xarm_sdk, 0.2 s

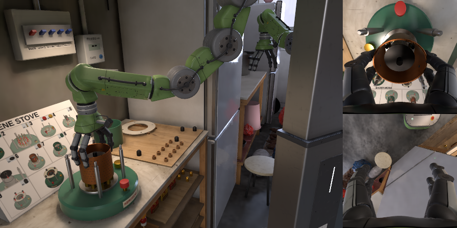R 466 -295 319, 0 0 -100, 0 100 0, 126, tips 18 -74 147, 18 74 147, -18 74 147, -18 -74 147. L 185 673 157, 0 0 -100, -62 78 0, 94, tips 19 55 147, 18 -54 147, -18 -54 147, -18 55 147. Base. Camera -591 726 542, 87 -37 -33, -41 -91 -4
right.set_servo_cartesian([465.6, -294.5, 318.7, -179.9, -0.1, -180.0])
right.set_gripper_position(850)
right.move_thumb(18.4, -73.8, 146.7)
right.move_index(18.4, 73.6, 146.7)
right.move_middle(-18.4, 73.6, 146.7)
right.move_ring(-18.4, -73.7, 146.7)
left.set_servo_cartesian([184.8, 673.0, 156.6, -180.0, 0.0, -141.5])
left.set_gripper_position(631)
left.move_thumb(18.9, 55.5, 147.4)
left.move_index(18.4, -54.2, 146.9)
left.move_middle(-18.4, -54.5, 146.9)
left.move_ring(-18.4, 54.8, 146.8)
base.move(0.0, 0.0, 0.0)

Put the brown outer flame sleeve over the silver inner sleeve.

right.set_servo_cartesian([465.7, -294.7, 318.7, -179.9, -0.1, -180.0])
left.set_servo_cartesian([184.9, 672.9, 150.6, -180.0, 0.0, -141.5])
left.set_gripper_position(532)
left.move_thumb(18.1, 41.5, 147.7)
left.move_index(20.4, -28.2, 145.9)
left.move_middle(-16.4, -28.5, 145.9)
left.move_ring(-16.4, 26.8, 145.8)
base.move(-0.1, 0.0, 0.0)
